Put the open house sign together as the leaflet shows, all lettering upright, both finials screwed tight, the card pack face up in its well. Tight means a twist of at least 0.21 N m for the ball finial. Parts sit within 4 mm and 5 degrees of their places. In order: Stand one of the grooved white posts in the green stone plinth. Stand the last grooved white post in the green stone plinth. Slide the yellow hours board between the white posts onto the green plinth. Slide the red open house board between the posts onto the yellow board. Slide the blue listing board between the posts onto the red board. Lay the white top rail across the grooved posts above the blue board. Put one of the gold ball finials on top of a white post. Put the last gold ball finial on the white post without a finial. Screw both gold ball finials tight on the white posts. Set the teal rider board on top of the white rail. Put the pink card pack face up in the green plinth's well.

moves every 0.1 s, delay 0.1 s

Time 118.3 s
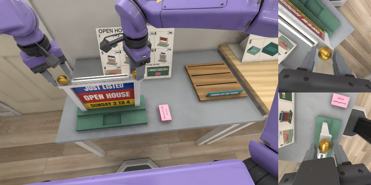C556 R496589330500600500557500418044e573524297 L429589322499600500428499430044e390521249 E494556

R500499500500430500500 L500499500500430500500
R500499500500434500500 L500500500501434500500e531477492
R501500500500453500500 L499500500501453500500
R500500500500474500500
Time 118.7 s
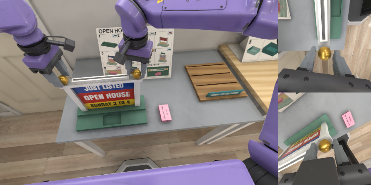C556 R496589330500600500599500483044e574526298 L429589322500600499500499400044e400512247 E494556

L500499500500491500500
hold
hold
L500500500500500500500
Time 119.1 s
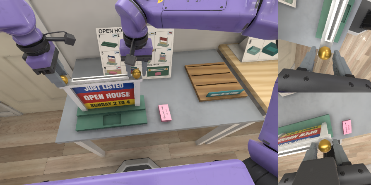C556 R496588330500600500600500506044e574526298 L429588322500600500522500402044e403510246 E494556

R501500500500500500460 L500500500500500500460
R501500499500500500460 L500500500500500500460
R500500500500500500464 L500500500500500500468
hold
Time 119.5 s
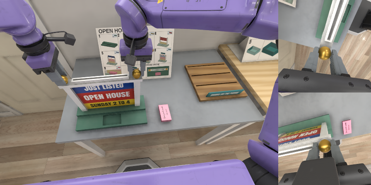C556 R496589330500600500600500506032e574526298 L429588322500600500522500402032e403510246 E494556

R500500500500513500500 L500500500500513500500
R500500500500535500500 L500500500500535500500e481512504
R500500500500555500500 L500500500500555500500
R500500500500566500500e497494495 L500500500500566500500e466526508
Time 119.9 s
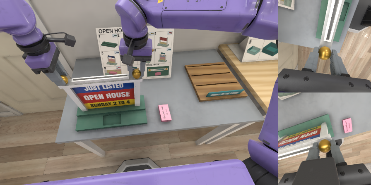C556 R496589330500600500600500492032e574526298 L429588322500600500508500400032e401511246 E494556

R500500500500570500500 L500500500500570500500
R500500500500572500500 L500500500499572499500e469530509
R500500500500573500500 L500500500499572500500
R500500500500573500500 L500500500500572500500e476529510
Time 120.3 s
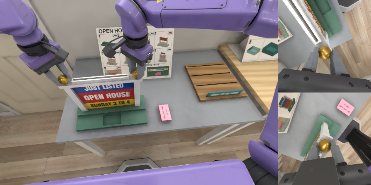C556 R496589330500600500566500425032e573524297 L429588322499600500436500423032e391520249 E494556

R500500500500573500500 L500500500500572500500
R500500499500572500500 L500500500500572500500
R500500499500572500500e496492493 L500500500500572500500e484525509
R500500500500572500500 L500500500500572500500
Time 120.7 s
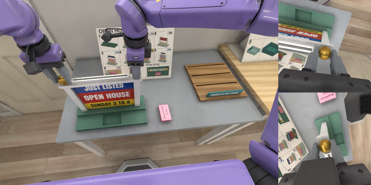C556 R496589330500600500488500401032e572523296 L429589322500600500400500496032e384528252 E494556

R500500500500573500500 L500500500500572500500
R500500500500573500500 L499500500500572500500e490522508
R500500500500573500500 L500500500500573500500
R500500500500572500500 L500500500500573500500
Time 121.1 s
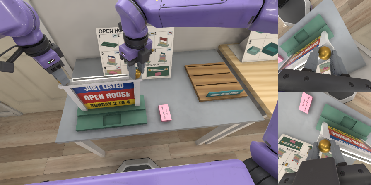C556 R496589330500600500419500442032e571520294 L429589322500600500429500571032e380536255 E494556

R500500500500572500500 L500500500500572500500e493519507
R500500500500572500500 L500500500500572500500
R500500500500573500500e492489489 L500500500500572500500
R500500500500573500500 L500500500500572500500
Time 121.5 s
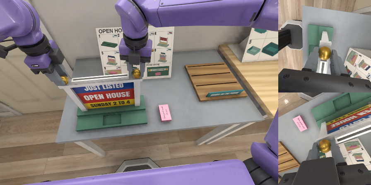C556 R496589330500600500402500521032e569518291 L429589322500600500505500600032e377542257 E494556

R501500500500573500500 L500500500500573500500
R501500500500573500500 L500500499500573500500e496517506
R501500500500572500500 L500500500500573500500
R500500500500572500500e486488486 L500500500500572500500
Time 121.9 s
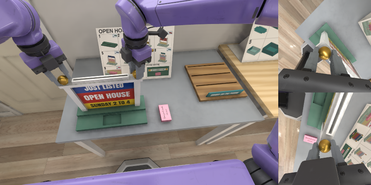C556 R496589330500600500450500587032e566514288 L429589322500600500577500563032e376547259 E494556

R500500500500572499500 L500500500500572500500
R500500500500573499500 L500500500500572500500e498516506
R500500500500567500500 L500500500500566500500
R501500500500556500500 L500500500500555500500
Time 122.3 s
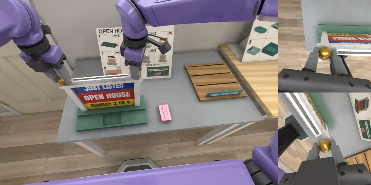C556 R496589330500600500530500595032e562511283 L429589322500600500599500486032e375552261 E494556

R501500500500539500514 L500500500500539500515
R501500500500522500512 L500500500500522500512
R500500500
hold
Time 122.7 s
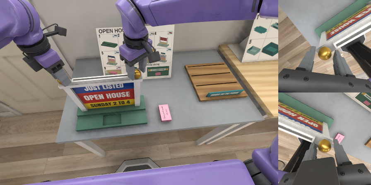C556 R497589330500600500574500568044e558509280 L429589322500600500579499439044e375555262 E494556

R500500499500490500500 L500500499500489500500
R500500499500470500500 L501500499500468500500
R500500500500453500500 L501500500500448500500e501491497
R500500500500443500500 L501500500500437501500
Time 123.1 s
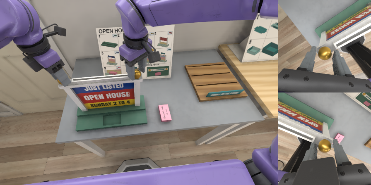C556 R496589330500600500567500574044e559509280 L429589322501600500585499447044e375555262 E494556

R500500500500440500500 L500500500500433501500
R500500500500440500500 L500500500500432500500
R500499500500439500500e510508510 L500500500500432500500e502488494
R500499500500439500500 L500499500500432500500
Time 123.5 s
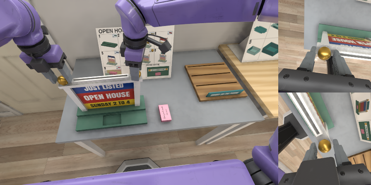C556 R496589330500600500507500600044e564512285 L429589322500600500598500518044e375550260 E494556

R501499500500439500500 L500499500500432500500
R501500500500439500500 L500499500500432500500
R500500500500439500500 L500500500500432500500e503486494
R500500500500439500500 L500500500500432500500
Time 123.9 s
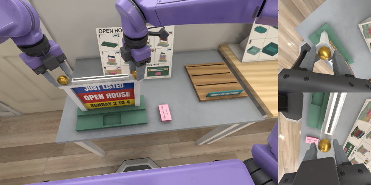C556 R496589330500600500441500581044e567515288 L429589322500600500557500582044e376545258 E494556

R500500500500439500500 L500500500500432500500
R500500500500439500500 L500500500500432500500e505485495
R500500500500439500500 L500500500500432500500
R500500500500439501500e505506505 L500500500500432500500
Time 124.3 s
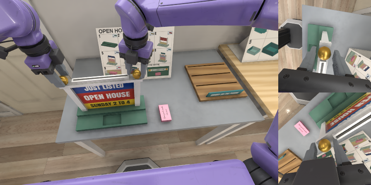C556 R496589330500600500403500524044e569518291 L429589322500600501483500598044e378540256 E494556

R500500500500439501500 L500499500500432500500
R500500500500439500500 L500499499500432500500e509482494
R500500500500439500500 L500499500500432500500
R500500500500439500500 L500500500500432500500
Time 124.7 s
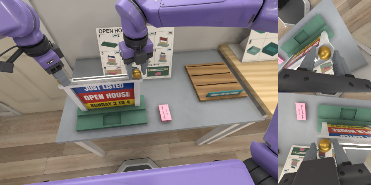C556 R496589330500600500411500455044e570520293 L429589322500600501418499558044e380534254 E494556

R500500500500439500500 L500500500500432500500e513479493
R501500500500439500500 L499500500500432500500
R501500500500439500500 L500499500500432500500
R500500500500439501500 L500499500500432500500e519475491
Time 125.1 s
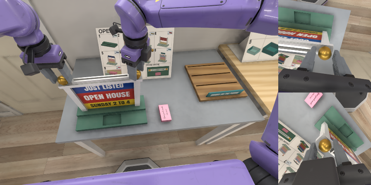C556 R496589330500600500461500408044e572522295 L429589322499600500401499483044e384527252 E494556

R500500499500439501500 L500499500500432500500
R500500500500439500500 L500500500500432500500e522476491
R500500500500449500500 L500500500500443500500
R500500500500468500500 L499499500501464500500
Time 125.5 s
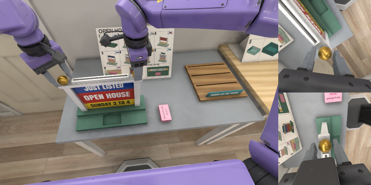C556 R496589330500600500529500404044e573524297 L429589322500600499442499418044e392519249 E494556

L499499500
hold
hold
hold
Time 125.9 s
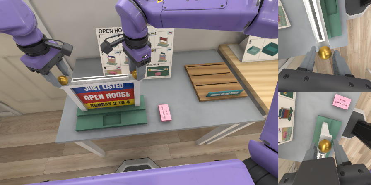C556 R496589330500600500555500416044e573525297 L429589322500600500470500404044e395515248 E494556

R500500500500500500460 L500500500500500500460
R500500500500500500460 L501500500500500500460
R500500500500500500468 L500500500500500500468
hold
